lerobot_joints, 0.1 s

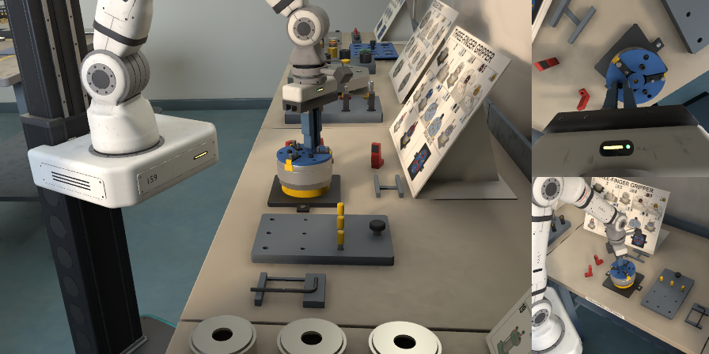R joints -18 19 125 0 36 29, 457 132 102, 1 0 -100, -19 -98 -1, 9. Torso joints 524. Base. Camera 981 -771 468, -53 75 -39, 83 56 -5
{"j1.pos": -18.4, "j2.pos": 18.8, "j3.pos": 124.7, "j4.pos": -0.1, "j5.pos": 35.7, "j6.pos": 29.3, "grip.pos": 8, "t1.pos": 523.9, "forward.pos": 0.0, "left.pos": 0.0, "turn_left.pos": 0.0}

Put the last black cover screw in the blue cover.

{"j1.pos": -18.3, "j2.pos": 18.9, "j3.pos": 124.8, "j4.pos": 0.2, "j5.pos": 35.6, "j6.pos": 56.4, "grip.pos": 0, "t1.pos": 523.8, "forward.pos": 0.0, "left.pos": 0.0, "turn_left.pos": 0.0}
